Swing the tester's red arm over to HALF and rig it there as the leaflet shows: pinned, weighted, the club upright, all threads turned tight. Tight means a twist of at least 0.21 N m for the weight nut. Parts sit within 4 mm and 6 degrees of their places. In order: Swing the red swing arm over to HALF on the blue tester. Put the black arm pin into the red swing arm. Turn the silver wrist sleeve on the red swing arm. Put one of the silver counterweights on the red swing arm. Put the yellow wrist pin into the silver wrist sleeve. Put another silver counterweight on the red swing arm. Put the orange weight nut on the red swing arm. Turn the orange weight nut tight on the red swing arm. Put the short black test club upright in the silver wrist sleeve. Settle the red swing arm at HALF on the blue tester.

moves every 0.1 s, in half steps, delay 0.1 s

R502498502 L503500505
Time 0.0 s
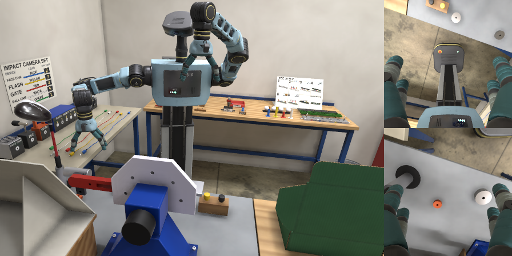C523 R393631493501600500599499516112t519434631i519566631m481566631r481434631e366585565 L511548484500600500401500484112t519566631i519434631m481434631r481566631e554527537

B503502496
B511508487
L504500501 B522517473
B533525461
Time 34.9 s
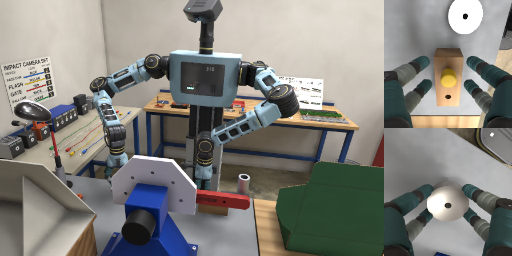C523 R429656475499600494593503536035t519474630i519526631m481527631r481473631e397576543 L519658454501600501516499599046t519531631i519469631m481470631r481531631e582560457

R544370469479474491500i500480494m500477493r500522493 L503514503t500488500i500512500m500512500r500488500
R538372459483480478500t499512497i500482494m500479493r500521493 L503506503t500496499i500506499m500506499r500494499
R530374451487488468500m500480494r500520494 Lt500486495i500521493m500521493r500479493
R522376441492500461500 L502502500t500495499i500507498m500507498r500493498
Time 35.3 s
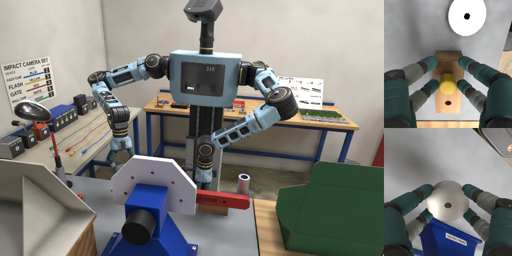C523 R436636468509598484588499547035t519474630i519526631m481527631r481473631e395570544 L519660454500600500515500599022t519520630i519481630m481481630r481519631e582562457

R517378434501508461500t499511497i500483495 Lt500485495i500521491m500522491r500478491
R517382424507516469500t499510497m500481494r500519494 L502488500t500482491i500527484m500535480r500465480
R519386416511520478500 L503472503t500484492i500524486m500533482r500466482
R525394407516522493500 L504444501t500510505i500486507m500500501r500500501
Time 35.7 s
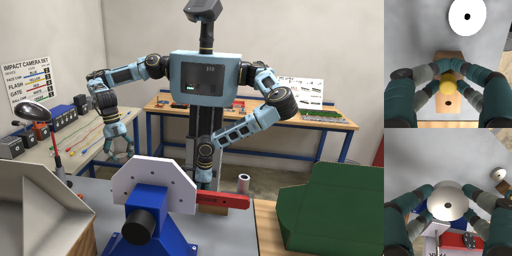C523 R438617456526595485590482540035t519474630i519526631m481527631r481473631e396570536 L519659454500600500515500599000t519508626i519498624m481483630r481518630e582561457

R530402402519520506500t500511498m500479494r500520494e555498359 L506422501t500510505i500485507r500500501
R536416395520514521500t500512497i500481494m500478493r500521493e572480344 L504402501502498500500
R541430390519510533500r500522493 L503394503503494503500r500498500
R540456396516504538500r500521493 L501396504512478509500r500497500
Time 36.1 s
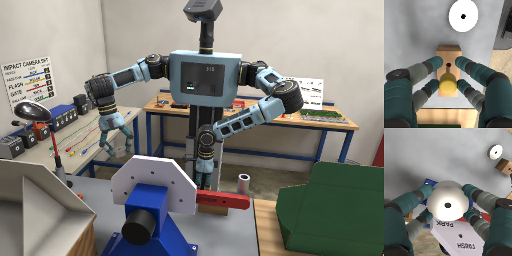C523 R443603439518598494594484530035t519474630i519526631m481527631r481473631e406568512 L519645454499600501514500599017t518517631i519484631m481481632r481520632e587553457

R537484408512500538500t499511497i501482494m501480494r501520494 L501408506523458517500m500503500
R526510438506498528500i501483495 L502424509535436525500
R515526469m501481494r501519494 L502436511543422528500m500504499r500496499e575500523
R504528493t499510497 L504448511546414531500e579510530
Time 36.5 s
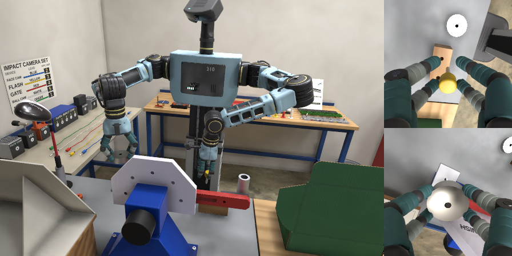C523 R447603427502600501596498529035t519474630i519526631m481527631r481473631e419564497 L519631455486598514486484598019t518518631i519483631m481481632r481519632e597550459

R500526502r501519494 L501454513548412532500e576514534
R497518505m501481494 L503464513553412530500r500495498
R499512504 L506470512554412531500m500504498
Rt499511497i501482494m501479493r501521493 L508480512557412529500m500505498
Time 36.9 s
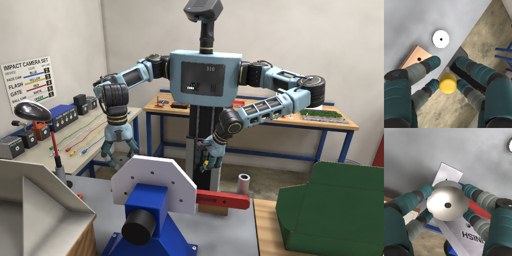C523 R447607427501600500596499530035t519474630i519526631m481527631r481473631e419566498 L518625458459587527447453571019t518518631i519483631m481481632r481519632e611553465

L509486512557414527500r500495498
L509496514561416528500
L509500512563418529500m500506498
L512508511566420527500
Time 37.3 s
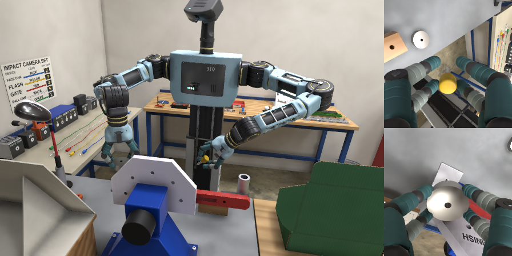C523 R447607427501600500596499530035t519474630i519526630m481527631r481473631e419566498 L519623460432569527434427520019t518518631i519483631m481481631r481519631e622558474

L512512509568422528500r500494498
L511518507571424529500m500506498
L511522505575426530500
L512524501577428530500m500507498
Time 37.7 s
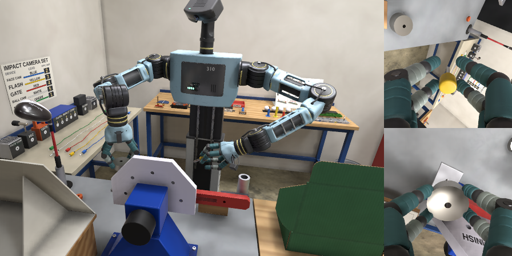C523 R447607427501600500596499530035t519474630i519526630m481527631r481473631e419566498 L520624461413547516450422462019t518518631i519483631m481481631r481519631e628564483

L513526499577430530500
L512526494579432530500r500493498
L512524492581432533500
L513522489580434537500m500508498
